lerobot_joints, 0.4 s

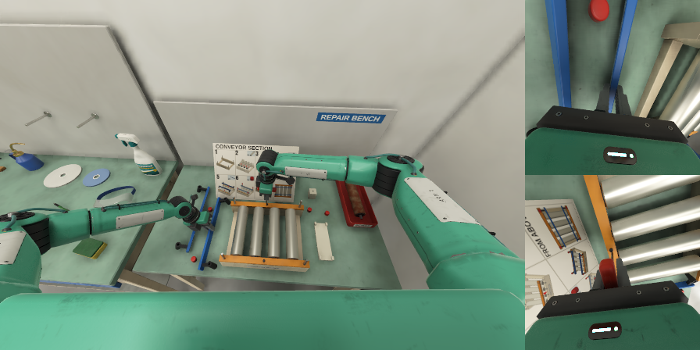R joints 70 19 -95 88 -109 78 -9, 569 -22 1026, 0 0 -100, -99 16 0, 15. L joints 53 51 -97 94 82 -42 35, 481 243 882, -2 -37 -93, -7 -93 37, 11. Torso joints 887. Base. Camera 134 1 1674, 65 -1 -76, -1 -100 0
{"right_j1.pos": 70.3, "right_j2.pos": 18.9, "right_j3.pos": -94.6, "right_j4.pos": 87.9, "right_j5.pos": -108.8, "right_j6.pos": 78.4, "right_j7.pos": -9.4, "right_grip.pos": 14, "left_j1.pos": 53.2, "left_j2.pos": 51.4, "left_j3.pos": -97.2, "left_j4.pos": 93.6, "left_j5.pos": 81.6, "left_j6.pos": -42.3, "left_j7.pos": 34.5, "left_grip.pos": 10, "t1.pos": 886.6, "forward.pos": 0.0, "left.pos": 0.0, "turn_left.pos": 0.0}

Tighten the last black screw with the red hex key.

{"right_j1.pos": 73.8, "right_j2.pos": 18.2, "right_j3.pos": -99.3, "right_j4.pos": 87.6, "right_j5.pos": -105.4, "right_j6.pos": 75.2, "right_j7.pos": -63.2, "right_grip.pos": 0, "left_j1.pos": 53.2, "left_j2.pos": 51.4, "left_j3.pos": -97.2, "left_j4.pos": 93.6, "left_j5.pos": 81.7, "left_j6.pos": -42.4, "left_j7.pos": 34.5, "left_grip.pos": 0, "t1.pos": 886.6, "forward.pos": 0.0, "left.pos": 0.0, "turn_left.pos": 0.0}
